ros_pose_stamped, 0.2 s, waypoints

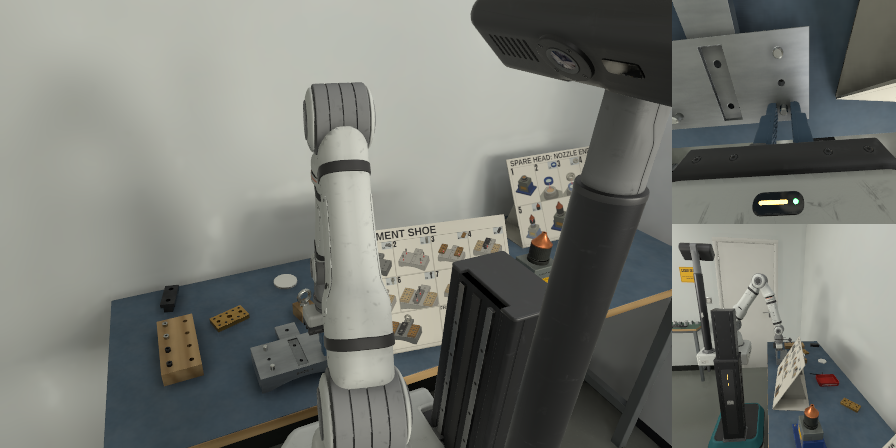R -23 -360 59, 0 0 -100, -100 -1 0, 16. Base. Camera 242 382 806, -31 -82 -47, -93 36 0
pose: {position: {x: -0.0231, y: -0.3602, z: 0.0589}, orientation: {x: 0.712, y: -0.703, z: 0.001, w: 0.002}}
gripper: {position: 0.0155}
base: {forward: 0.0000, left: 0.0000, turn_left: 0.000}

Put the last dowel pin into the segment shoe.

pose: {position: {x: -0.0231, y: -0.3602, z: 0.0587}, orientation: {x: 0.712, y: -0.703, z: 0.001, w: 0.002}}
gripper: {position: 0.0261}
